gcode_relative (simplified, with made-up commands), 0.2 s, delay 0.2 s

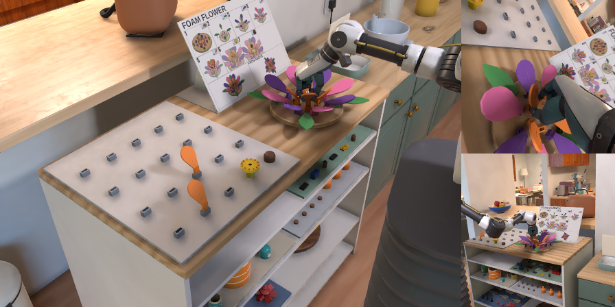R 465 -514 70, -1 -9 -100, 92 38 -5, 4, tips 15 33 124, 16 58 125, 7 45 63, -10 42 56, -22 42 51. Base. Camera 136 701 774, 35 -72 -59, -90 -43 -2

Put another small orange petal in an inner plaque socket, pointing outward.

G91 G1 X0.1 Y-0.7 Z-0.8 A3.0 B0.0 C0.0 S0.0
